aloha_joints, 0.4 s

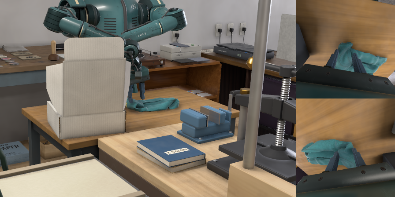R joints 97 36 -113 97 104 -63 -119, 456 -123 55, -8 20 -98, -12 -97 -19, 42. L joints 93 -13 -108 87 89 -82 92, 350 -112 54, 12 16 -98, 13 98 18, 42. Torso joints 418. Base. Camera 1969 -1110 561, -79 55 -27, 56 83 4
[1.628, -0.230, -1.877, 1.511, 1.553, -1.438, 1.600, 0.38, 1.685, 0.629, -1.980, 1.690, 1.824, -1.097, -2.075, 0.38, 0.418, 0.000, 0.000, 0.000]

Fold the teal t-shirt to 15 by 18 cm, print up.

[1.673, -0.130, -1.811, 1.642, 1.562, -1.423, 1.631, 0.44, 1.754, 0.553, -1.975, 1.648, 1.861, -1.196, -2.033, 0.44, 0.419, 0.000, 0.000, 0.000]
